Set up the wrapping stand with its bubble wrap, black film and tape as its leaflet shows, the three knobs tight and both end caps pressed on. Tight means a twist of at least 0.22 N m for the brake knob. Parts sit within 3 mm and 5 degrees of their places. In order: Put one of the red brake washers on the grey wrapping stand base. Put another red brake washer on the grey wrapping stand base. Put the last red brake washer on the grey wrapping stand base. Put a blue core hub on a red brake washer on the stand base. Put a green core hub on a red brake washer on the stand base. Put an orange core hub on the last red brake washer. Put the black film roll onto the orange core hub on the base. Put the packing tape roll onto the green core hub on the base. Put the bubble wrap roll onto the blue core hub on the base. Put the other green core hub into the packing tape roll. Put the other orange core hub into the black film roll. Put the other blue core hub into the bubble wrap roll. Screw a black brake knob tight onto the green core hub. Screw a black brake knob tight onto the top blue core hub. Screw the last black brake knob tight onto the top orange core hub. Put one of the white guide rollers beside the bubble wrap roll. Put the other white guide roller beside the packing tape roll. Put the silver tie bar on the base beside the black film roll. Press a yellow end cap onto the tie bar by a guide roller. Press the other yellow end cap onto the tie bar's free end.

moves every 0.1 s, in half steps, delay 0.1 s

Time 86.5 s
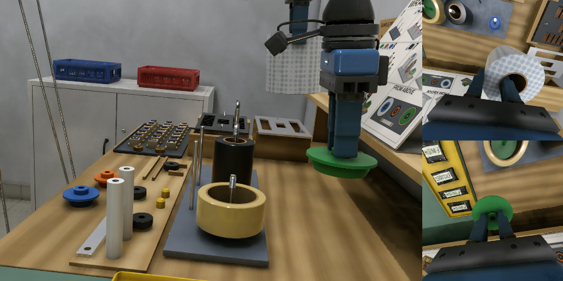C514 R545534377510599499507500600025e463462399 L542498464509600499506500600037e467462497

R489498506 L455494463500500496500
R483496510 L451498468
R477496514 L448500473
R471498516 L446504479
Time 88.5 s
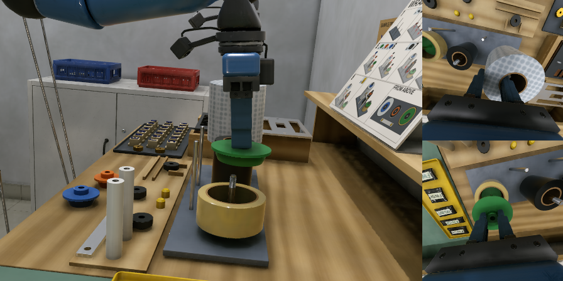C514 R513539394511599499506500600025e429486411 L515529453502600502506497600037e448476497

R494514499 L503526499501500503500
R496512500 L503522499501500503500
R497510501 L503518499501500503500
R497508501 L500518500
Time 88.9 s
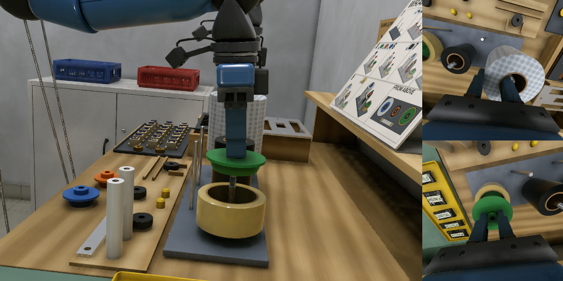C514 R512542394511599499506500600025e428487412 L516534453500600503506497600037e449475496

L500516500
L499512502
L499508502
L500506500
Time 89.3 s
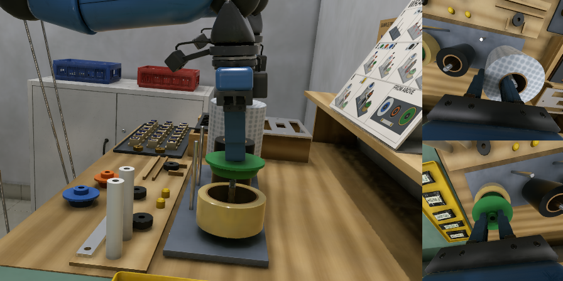C514 R512543394511599499506500600025e428487412 L516538453500600503506497600037e449475496

hold
R500500500
hold
hold
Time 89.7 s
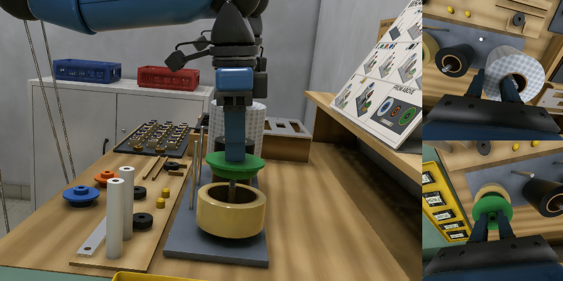C514 R512543394511599499506500600025e428487412 L516538453500600503506497600037e450475496

hold
L497502501
L497506501
L497508501
L500508500
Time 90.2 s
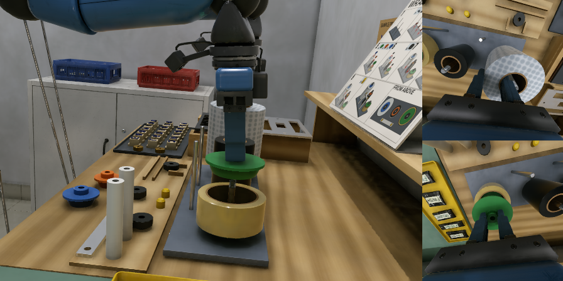C514 R512543394511599499506500600025e428487412 L515539453500600503506497600037e449475496

L500510500
L500508500
L500506500
L500506500
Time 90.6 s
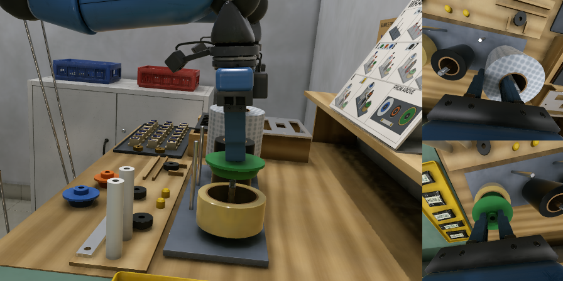C514 R512543394511599499506500600025e428487412 L516541453500600503506497600037e450475496

L498506499
L498504499
L500504500
L500504500
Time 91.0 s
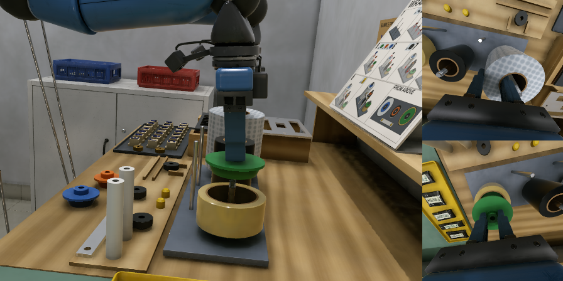C514 R512543394511599499506500600025e428487412 L515543453500600503506497600037e450474495

L499502502
L497502501
hold
L500500500
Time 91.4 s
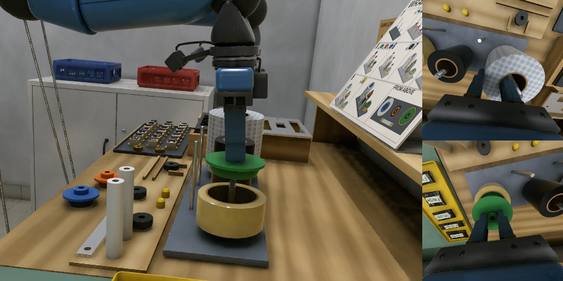C514 R512543394511599499506500600025e428487412 L515543453500600503506497600037e450475496

L500500500
hold
hold
L500500500500500500514
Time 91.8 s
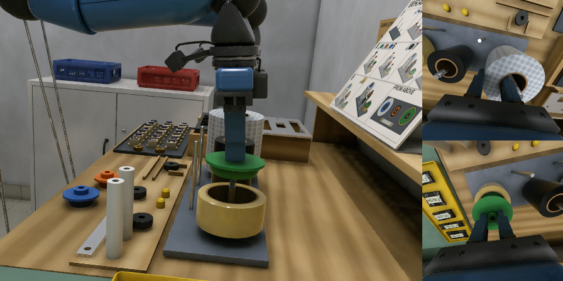C514 R512543394511599499506500600025e428487412 L515544453500600503506497600037e450474495

L500498500500500500508
hold
hold
hold
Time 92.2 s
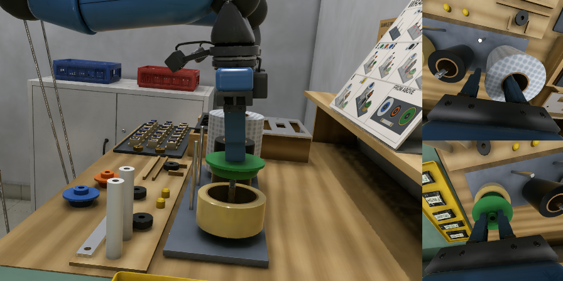C514 R512543394511599499506500600025e428487412 L516543452500600503506497600051e450474495

L499500502
hold
L499500502500500500504
hold
hold
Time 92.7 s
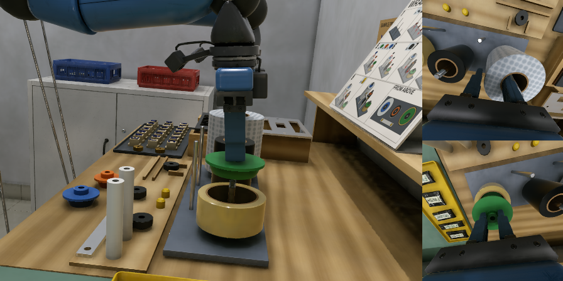C514 R512543394511599499506500600025e428487412 L515543453500600503506497600045e450474495

hold
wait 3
R500502500 L498496499
R500504500 L500494500
R500502500 L499494502
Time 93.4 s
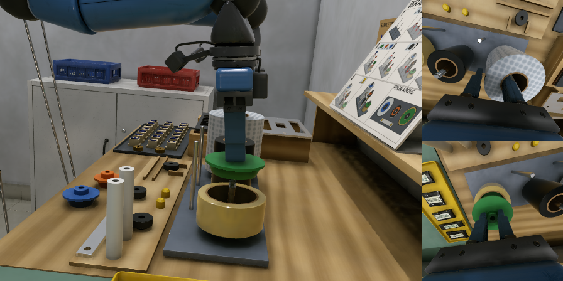C514 R512543394510599499506500600025e428487412 L515543453500600503506497600045e450474495

R500502500 L499492502
R500504500 L500490500
R500504500 L500490500
R500504500 L500490500
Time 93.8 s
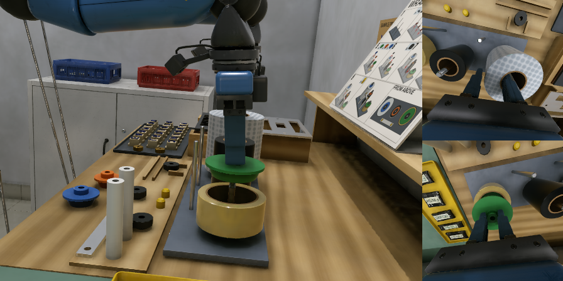C514 R512544394511599499506500600025e428487412 L516541453500600503506497600045e450475496

R500506500 L500490500
R500508500 L500490500
R500510500 L500490500
R500510500 L500490500
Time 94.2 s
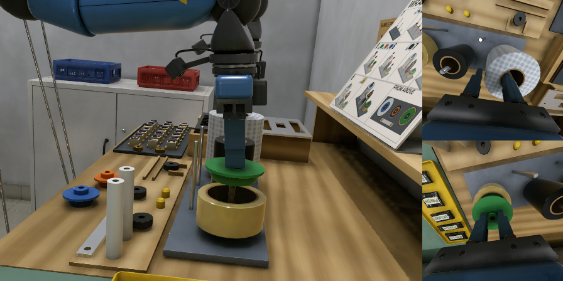C514 R512546394510599499506500600025e428487412 L516539453500600503506497600045e449475496

R499508502 L499488502
R497506501 L497488501
R498508499 L497490501
R498510499 L500490500
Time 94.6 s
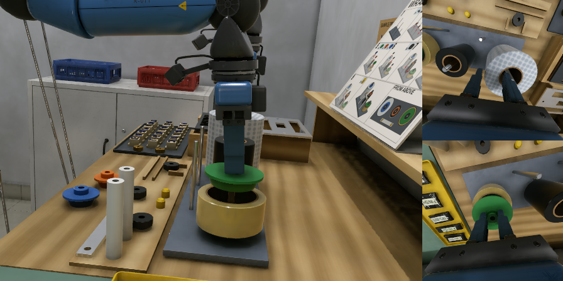C514 R512548394511599499506500600025e428487412 L515537453500600503506497600045e449475496

R500508500 L502490501
R500508500 L500488500
R500500500 L500500500
hold
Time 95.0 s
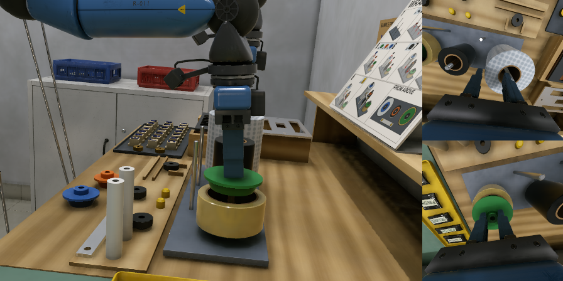C514 R511549394511599499506500600025e428487412 L515535453500600503506497600045e449475496

hold
hold
hold
hold
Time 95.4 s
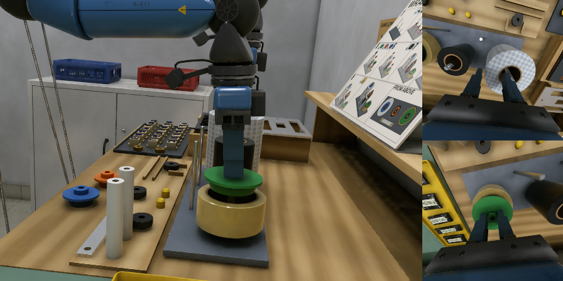C514 R512549394511599499506500600025e428487412 L516536453500600503506497600045e449475496

L498498499
R498498499
L498500499
R498500499
R498502499
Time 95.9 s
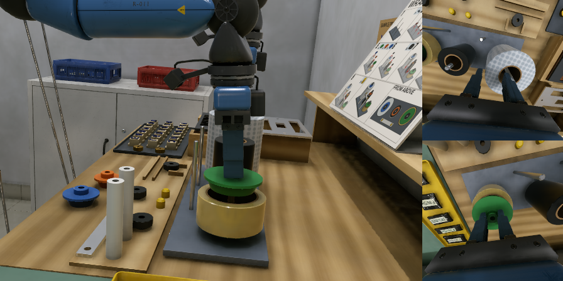C514 R512549394511599500506500600025e428487412 L515535453500600503506497600045e449475496

R497502501
R497504501
R498504499
R498506499
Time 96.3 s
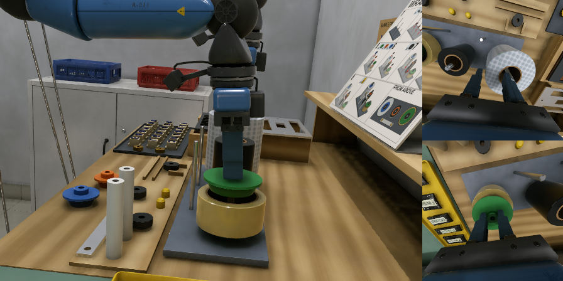C514 R511550394511599499506500600025e427487412 L515535453500600503506497600045e449475496

R500506500
R500506500
R500506500
R500506500
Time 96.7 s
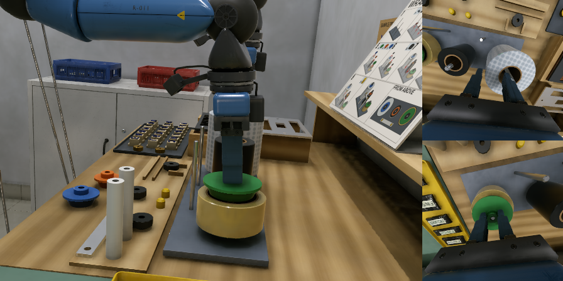C514 R511552394511599499506500600025e428487412 L515536453500600503506497600045e449475496

R500506500
R500508500
R500508500
R500504500
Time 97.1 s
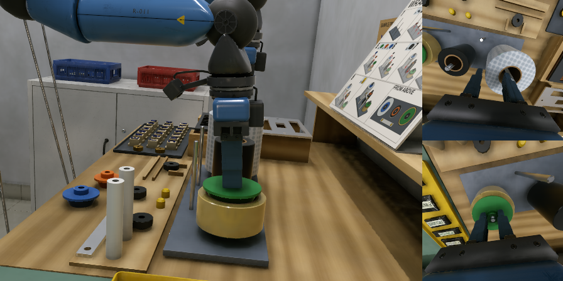C514 R511554394511599499506500600025e428487412 L515535453500600503506497600045e449475496

R498504499
R498504499
hold
hold
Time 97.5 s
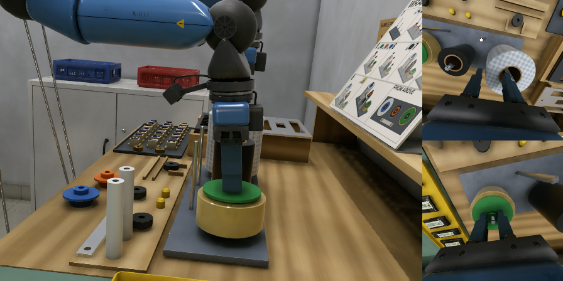C514 R512555394511599500506500600025e428487411 L515536453500600503506497600045e449475496

R498500499500500500517
hold
hold
hold
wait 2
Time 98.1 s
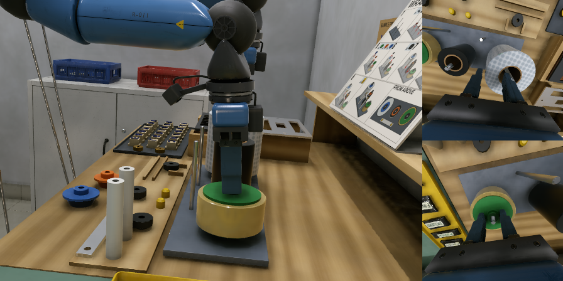C514 R511555394511599499506500600042e428487411 L515535453500600503506497600045e449475496

hold
hold
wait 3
R500490500500500500505 L498492499
R500480500 L498482499
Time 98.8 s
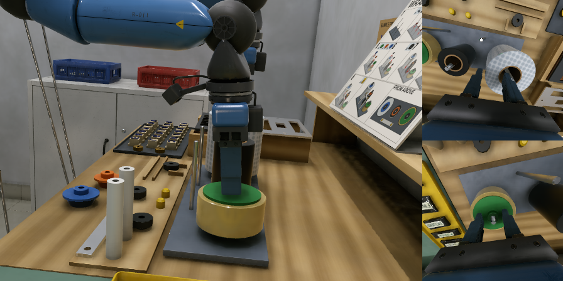C514 R511555394511599499506500600042e428487411 L515535453500600503506497600045e449475496

R497466501 L497470501
R495454502 L494462504
R489442504 L484456513
R482434507499500502497 L474456524
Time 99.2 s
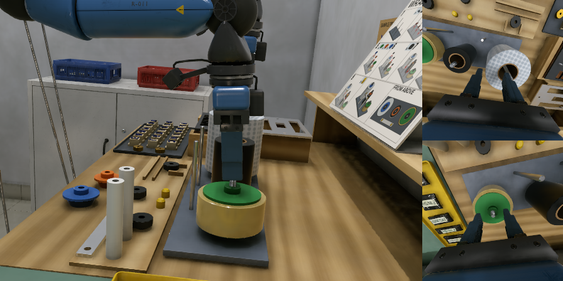C514 R511546394511599499506500600047e426487412 L514528453500600503506497600045e448476497

R464436517 L466468538
R446448529 L458486547500500500500
R432468542499500502507 L448498554
R422486554 L442506558
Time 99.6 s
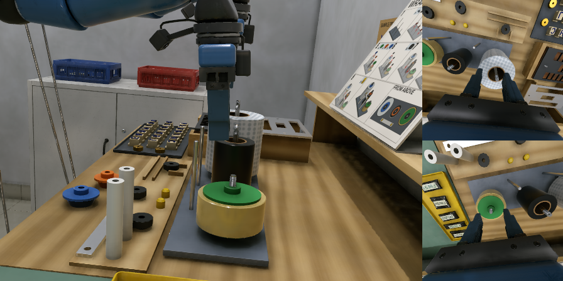C514 R502533399510599499506501600045e416490415 L506523462501600503506497600045e439483504

R420500559501500503500 L440512559
R420508564 L436514557499500502507
R423512567500500504500 L435516555
R425516568 L435516555500500500500
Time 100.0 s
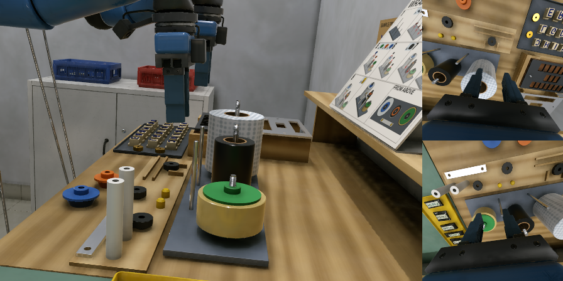C514 R484533413509600499506501600044e399492418 L492525475500600502507498600045e424489515

R428518567501500503500 L436516553
R428518565503500503500 L437516551500500500500
R432522562503500503500 L439518550
R436530562501500503500 L443520547499500502500
